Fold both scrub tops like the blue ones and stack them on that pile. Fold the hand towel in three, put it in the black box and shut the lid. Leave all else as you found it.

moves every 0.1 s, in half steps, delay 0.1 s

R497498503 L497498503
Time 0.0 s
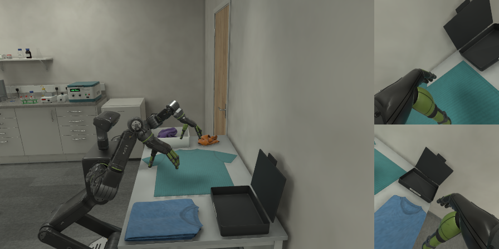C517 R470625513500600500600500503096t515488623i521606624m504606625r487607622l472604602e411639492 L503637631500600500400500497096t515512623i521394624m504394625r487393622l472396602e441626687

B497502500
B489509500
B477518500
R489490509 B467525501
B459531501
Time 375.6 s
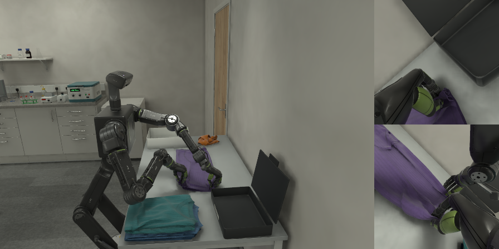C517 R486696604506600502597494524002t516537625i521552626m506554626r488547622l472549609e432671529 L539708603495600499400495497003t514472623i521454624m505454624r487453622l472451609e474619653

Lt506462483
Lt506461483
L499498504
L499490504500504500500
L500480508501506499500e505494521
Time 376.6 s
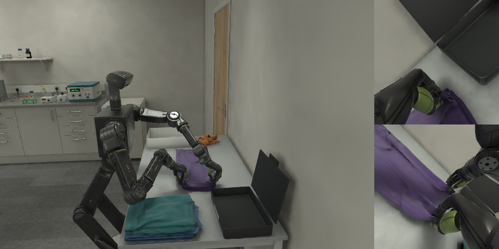C517 R486696604506600502597494524002t516537625i521552626m506554626r488547622l472549609e432671529 L539699605497600500400497504002t514470624i521454624m502454625r487453622l472451609e476615662

L499484504500504500500e500496511
L499492504e500498503
Le500506500
hold
hold
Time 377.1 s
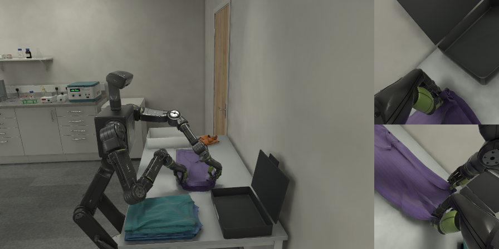C517 R486696604506600501597494524002t516537625i521552626m506554626r488547622l472549609e432671529 L539696605497600500400497506002t514470624i521454624m502454625r487453622l472451609e476614665

hold
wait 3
R496486516500494500500 L496486516500506500500
R495472531500486500500 L497472533500514500500e504492548
R494458550499476501500 L499456551499522499500
R495448564499470501500 L497448561499528499500
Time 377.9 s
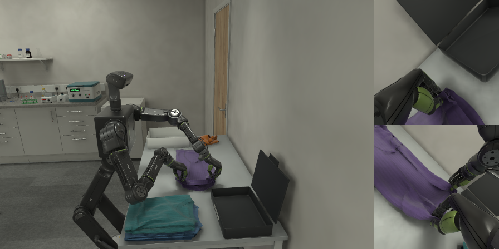C517 R486694607506600502596494529002t516537625i521552626m506554626r488547622l472549609e434671531 L539694608497600501401497511002t514470624i521453624m502454625r487453622l472451609e477613670

R496440568499468501500 L496440565499530499500
R495440567500468503500 L493440565500530500500
R495440564500466503500 L493438565500532500500
R495440561500466500500 L493438562500532500500
R495440561500468500500 L493438562500532500500e478470564
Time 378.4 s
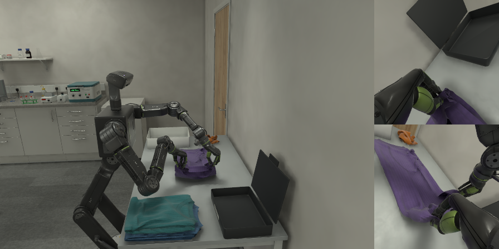C517 R485679624503600502583496555002t516537625i521553626m506554626r488547621l472549609e448667543 L538679625498600501407498537001t515470624i521453625m502454625r487453622l472451609e474603693

R492440561499468501500e561452544 L493440560499532501500e475474562
R493440560499468501500e565440536 L495440558497532500500
R496440560500468503500e556444542 L496440560499532499500
R496442562500468503500 L496442562500532500500
R496440565499468501500 L496442565500532500500
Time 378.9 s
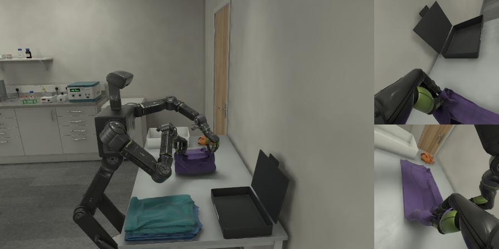C517 R484664641502600502563497577002t517537625i521553626m506554626r488547621l472549609e463655556 L537664641499600501422499562001t516469624i521453625m503454625r487453622l472451609e467598710

R495440569499468501500i497473487 L495442569500532500500
R495442572499466501500e533438561 L494444574500532500500
R495446575500468500500e537416549 L494444577499532501500
R495450572500470500500e536402540 L492446575499532501500
R496460557501476501500e526416530 L492458561500526500500
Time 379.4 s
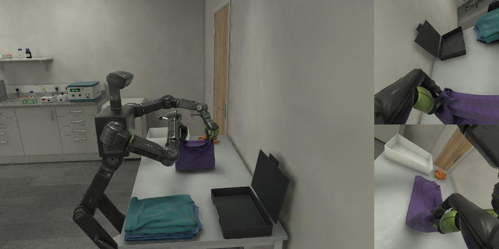C517 R483649661500600500537500593001t518537625i521553627m506553626r488547621l472549609e473638572 L536649661500600500443500582001t517469624i521453625m503454625r487453622l472451609e460599720

R497472538501482501500e515442522 L494472544500518500500
R499484518e506470511 L496482521
Re502492504 L497492503500504500500
L498496496
hold
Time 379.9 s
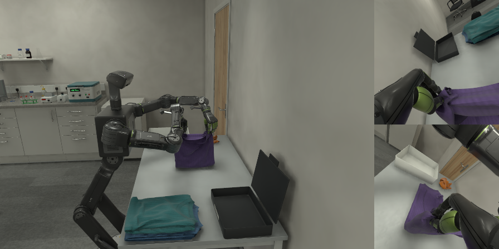C517 R483642670500600500524500597001t518537625i521553627m506553626r488547621l472549609e477624577 L535643671500600500455500589001t517469624i522452625m503454625r487453622l472451609e458599723

hold
hold
R496498496
L498498496
R497498494
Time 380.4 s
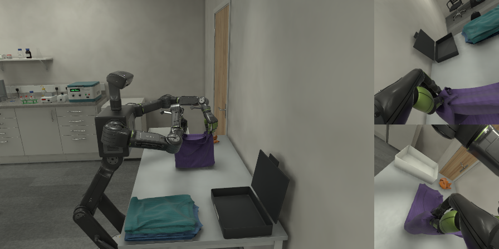C517 R483643670500600500524500597001t518537625i521553627m506553626r488547621l472549609e477625577 L535643671500600500456500590001t517469624i522452625m503454625r487453622l472451609e458599723

hold
hold
hold
hold
hold
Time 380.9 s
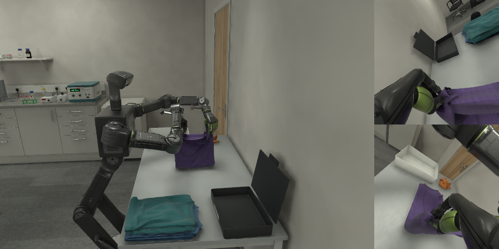C517 R483643670500600500524500597001t518537625i521553627m506553626r488547621l472549609e477625577 L536643671500600500456500590001t517469624i522452625m503454625r487453622l472451609e458599722

R497496494 L498496496 B500501500
R497496492 L498496493 B500502500
R497498492 L497496492 B500503500
R497498492 L497498492 B500504500
R498498490 L497498489 B500505500
R498498487 L498498487 B501505500
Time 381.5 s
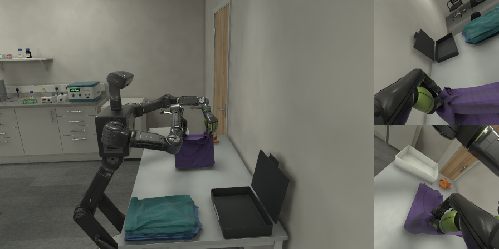C517 R483642670500600500524500597001t518537625i521553627m506553626r488547621l472549609e477625577 L536643671500600500455500590001t517469624i522452625m503454625r487453622l472451609e458599723

R497498486 L498498484 B501506500
R497498483 L498498482 B500507500
R497498483 L497496483 B500508500
R495498482 L495496482 B501508500
R495498479 L497496480 B501509499
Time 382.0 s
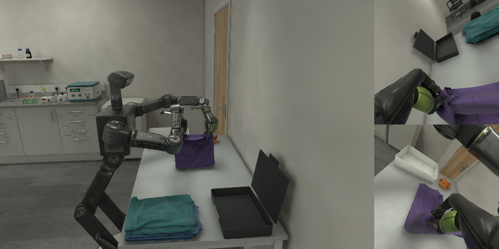C517 R483643670500600500524500597001t518537625i521553627m506553626r488547621l472549609e477626577 L536643671500600500456500590001t517469624i522452625m503454625r487453622l472451609e460599725

R498498476 L499498477 B500510499
R498498476 L498498476e508494488 B500511500
R495496476 L495496476e508492488 B501511500
R496496475 L495496476 B501512500
R498498473 L498500473 B501513500
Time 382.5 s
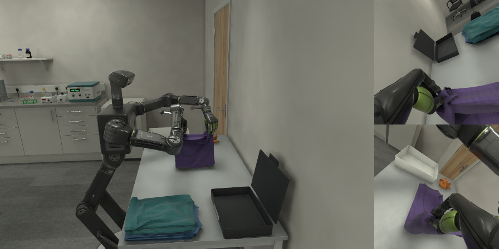C517 R483642670500600500524500597001t518537625i521553627m506553626r488547621l472549609e478627578 L536642671500600500456500590001t517469624i522452625m503454625r487453622l472451609e461597729

R496498472 L498498470 B500513500
R496498472 L496496472 B501514499
R496498469 L496496469 B501514499
R496498469 L496496469 B501515500
R498498468 L498498468 B500515500
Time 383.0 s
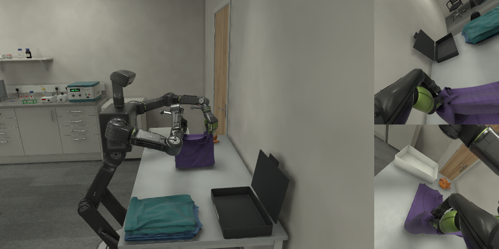C517 R483642669500600500525500597001t518537625i521553627m506553626r488547621l472549609e478628578 L536643670500600500456500590001t517469624i522452625m503454625r487453622l472451609e464597733

R496498466 L498498468 B501516500
R496498466 L496498466 B501516500
R496498466 L496498466 B501516500
R496498466499498501500 L496498466e512492478 B501516499
R496498463 L496496466 B501517499
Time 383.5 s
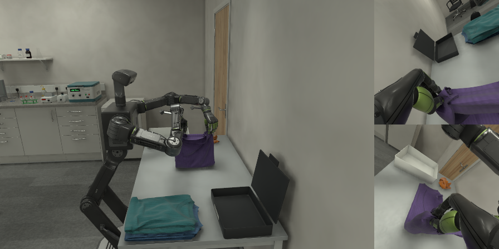C517 R483643669500600500524500597001t518537625i521553627m506553626r488547621l472549609e477630579 L536643671500600500456500590001t517469624i522452625m503454625r487453622l472451609e466597737

R496498463 L498496465 B501517500
R496498466 L496498463 B501517500
R496496466 L498498465 B501518500
R498498465 L498496465 B501518499
R496498463 L496496466500498500500 B501518499
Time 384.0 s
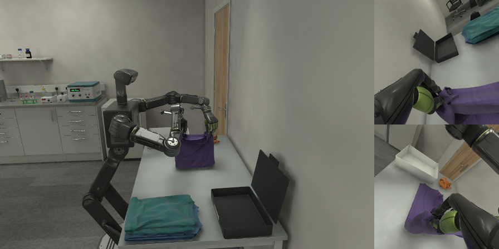C517 R483642669500600500524500597001t518537625i521553627m506553626r488547621l472549609e475631580 L536643670500600500456500590001t517469624i522452625m503454625r487453622l472451609e469595741

R496498463 L495498465 B501517500
R496498463 L496498463 B501517500
R496498463 L496498463 B501518500
R498498465 L498498465e509494473 B501518499
R496498469 L498498468 B501517499
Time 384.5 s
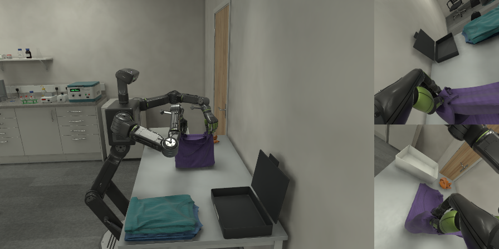C517 R483642669500600500524500597001t518537625i521553627m506553626r488547621l472549609e472632581 L536643670500600500455500589001t517469624i522452625m503454625r487453622l472451609e472595745

R495498468 L498496468 B501517500
R496498466 L496498466 B501517500
R498498468 L495498468 B501516500
R496498469 L496498469 B501516499
R496498469 L496498469 B501516499
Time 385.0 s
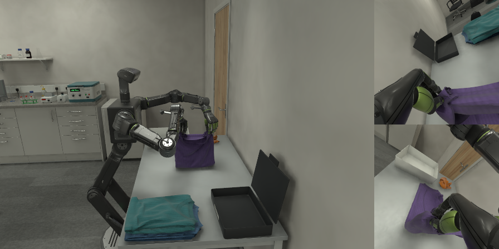C517 R483643669500600500524500597001t518537625i521553627m506553626r488547621l472549609e469632582 L536643670500600500455500590001t517469624i522452625m503454625r487453622l472451609e475594747

R496498469 L496498472 B501515500
R496498472 L498496473 B500515500
R496498472 L496496472 B500515500
R496498475 L495498473 B501514499
R496498475 L497498477e504496476 B501513500
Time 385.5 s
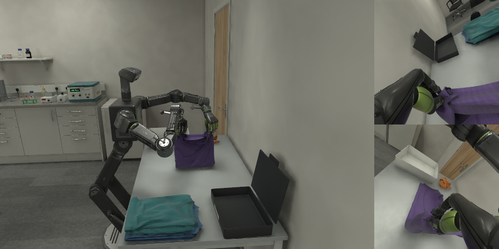C517 R483643669499600500524500597001t518537625i521553627m506553626r488547621l472549609e464632583 L536643670499600500456500590001t517469624i522452625m503454625r487453622l472451609e477594749

R498498476 L498498476 B501513500
R497498477 L498496476 B501512500
R495498479 L497498477 B501511499
R497498480 L497498480 B500511500
R497498480 L495498482 B500510500
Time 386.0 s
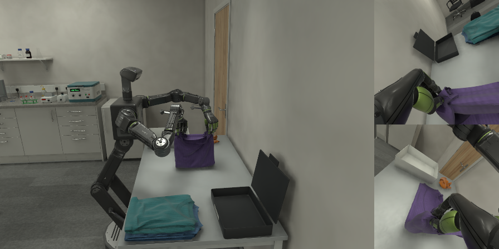C517 R483643669499600500524500597001t518537625i521553627m506553626r488547621l472549609e461632584 L536643670500600500456500590001t517469624i522452625m503454625r487453622l472451609e478593750

R495498485 L495496485 B500509500
R497498486 L497498486 B501509500
R498498484 L497498486 B501508500
R498498487 L498498490 B501507499
R497498489 L498498490 B500506500
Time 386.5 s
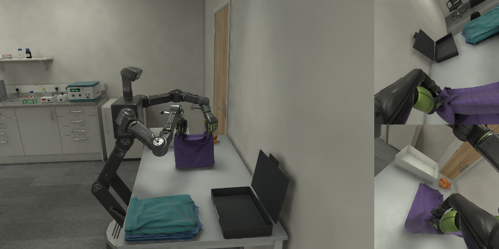C517 R483643669499600500524500597001t518537625i521553627m506553626r488547621l472549609e457632585 L536643670500600500456500590001t517469624i522452625m503454625r487453622l472451609e478593751

R497496492 L497498489 B500506500
R496496493 L496496493 B500505500
R497498494 L496496496 B500504500
R497498497 L499498499 B500503500
R497498497 L499498499
